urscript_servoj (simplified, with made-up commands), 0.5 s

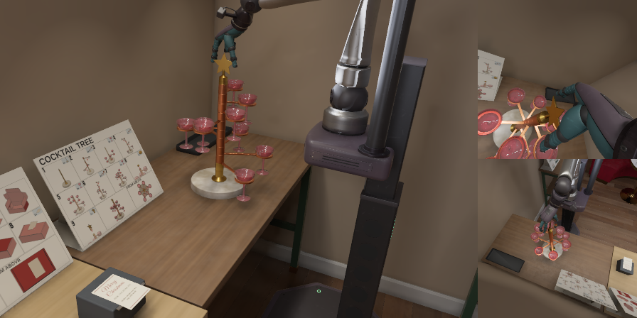R joints 70 -1 76 104 -24 47 44, 503 9 493, -1 0 -100, 91 -42 -1, 96, tips 15 -12 123, 24 102 126, 7 106 125, -10 40 66, -22 39 59. Torso joints 782. Base. Camera -151 1326 775, 37 -84 -41, -90 -42 6
servoj([1.2225, -0.0178, 1.3332, 1.8208, -0.4170, 0.8133, 0.7619])
rq_move(0)
set_thumb([0.015, -0.012, 0.123])
set_index([0.024, 0.102, 0.126])
set_middle([0.007, 0.106, 0.125])
set_ring([-0.010, 0.040, 0.066])
set_little([-0.022, 0.039, 0.059])
set_torso([0.782])
set_base([0.000, 0.000, 0.0000])

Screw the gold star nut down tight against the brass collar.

servoj([1.0963, -0.0520, 1.0383, 1.8415, 0.1168, 0.6854, -0.0989])
set_thumb([0.015, -0.013, 0.123])
set_index([0.024, 0.106, 0.124])
set_middle([0.007, 0.107, 0.125])
set_ring([-0.010, 0.041, 0.066])
set_base([0.000, 0.000, 0.0005])
